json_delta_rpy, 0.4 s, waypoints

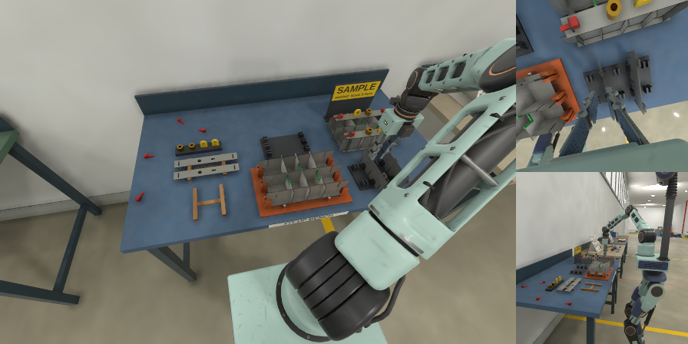R 422 -410 125, 0 1 -100, -1 -100 -1, 20. Base. Camera -8 120 730, 58 -12 -81, -20 -98 0

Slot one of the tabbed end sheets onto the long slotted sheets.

{"arm": {"position": {"x": 1.6, "y": -7.5, "z": -12.0}, "rotation": {"roll": -1.1, "pitch": -0.3, "yaw": 0.0}}, "base": {"forward": -0.2, "left": 0.1, "turn_left": 0.0}}
